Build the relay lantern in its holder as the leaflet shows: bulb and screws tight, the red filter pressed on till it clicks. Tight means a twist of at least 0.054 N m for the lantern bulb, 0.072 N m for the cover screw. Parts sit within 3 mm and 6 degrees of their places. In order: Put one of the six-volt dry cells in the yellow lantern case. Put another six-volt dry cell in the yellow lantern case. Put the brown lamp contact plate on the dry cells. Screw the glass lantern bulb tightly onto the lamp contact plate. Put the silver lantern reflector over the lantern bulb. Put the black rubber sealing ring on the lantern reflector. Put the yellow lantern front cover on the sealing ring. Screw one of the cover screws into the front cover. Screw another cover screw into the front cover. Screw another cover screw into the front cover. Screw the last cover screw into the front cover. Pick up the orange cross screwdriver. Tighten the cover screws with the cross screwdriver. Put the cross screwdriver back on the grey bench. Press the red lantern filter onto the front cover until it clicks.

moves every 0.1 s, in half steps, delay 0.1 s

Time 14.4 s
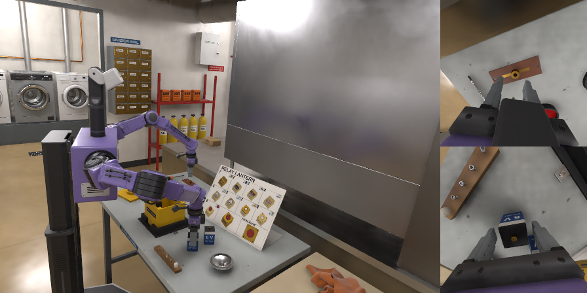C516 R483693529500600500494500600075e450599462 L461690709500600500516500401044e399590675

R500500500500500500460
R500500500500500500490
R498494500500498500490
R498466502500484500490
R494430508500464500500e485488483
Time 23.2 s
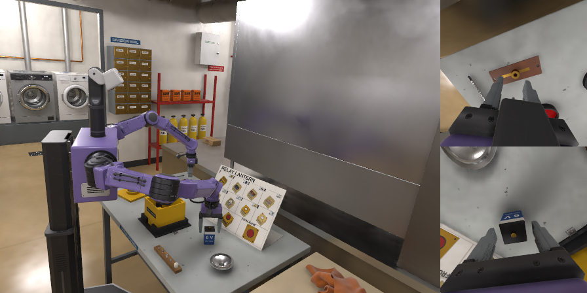C516 R500691544500600500400500491075e459607476 L461690709500600500516500401044e399590675

R500504500500500500500
hold
hold
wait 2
R500500500500500500460
R500500500500500500460
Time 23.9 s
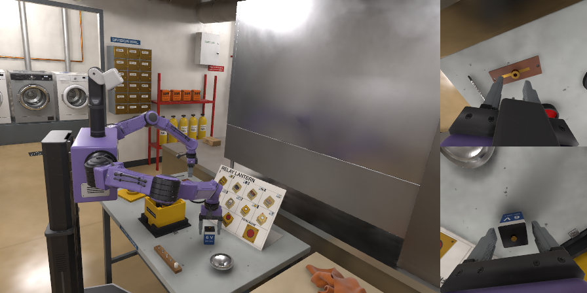C516 R500692544500600500400500491075e459608477 L461690709500600500516500401044e399590675

R500500500500500500460
R500500500500500500460
R500500500500500500490
R500500500500500500490
R498482502500498500490
R496452504500494500500e496488492
R481420513500488500500
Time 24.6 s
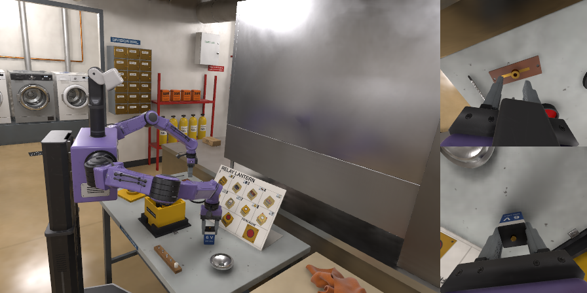C516 R500692544500600500400500491048e459608477 L461690709500600500516500401044e399590675

R457400528500482500500
R432396543500478500500
R417400552500476500500e496458502
R411406558500476502500
R409410558500476502500
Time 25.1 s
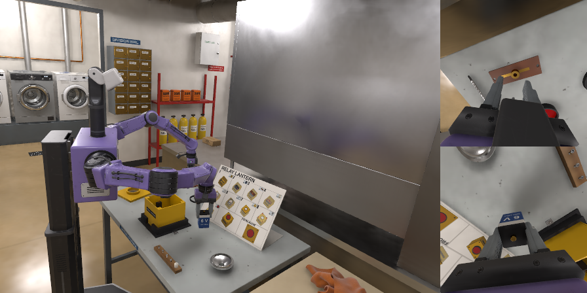C516 R490672550501600500403501478048e458600475 L461690709500600500516500401044e399590675

R407410559500476502500
R405412559500476500500
R401424561500476500500e502452542
R395442567500474500500e505460552
R390474569500474502500e511474565
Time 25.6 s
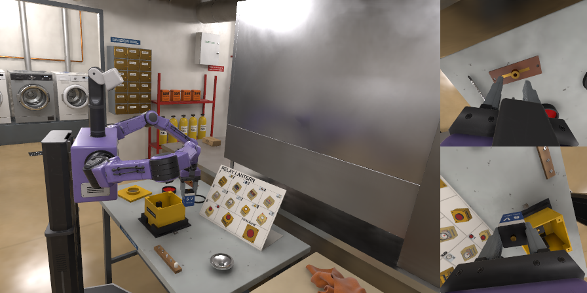C516 R470653563501600500408501460048e458589481 L461690709500600500516500401044e399590675

R390512569500476502500e514488575
R395548565500476502500e518506579
R403572559500476500500e520524583
R417576550502478500500
R432568541502482500500
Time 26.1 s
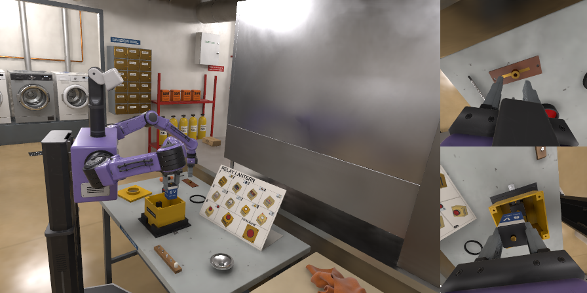C516 R447657578500600499417500444048e461587497 L461690709500600500516500401044e399590675

R455546528502488500500
R475524515
hold
hold
hold
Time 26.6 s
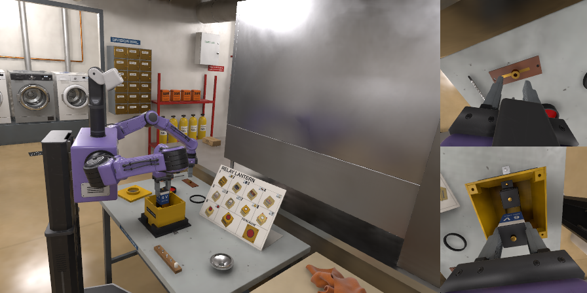C516 R437667584500600500423500437048e463591507 L461690709500600500516500401044e399590675

hold
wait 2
R500500498500498500500
R500508496
R500530496
R500552498e508534506
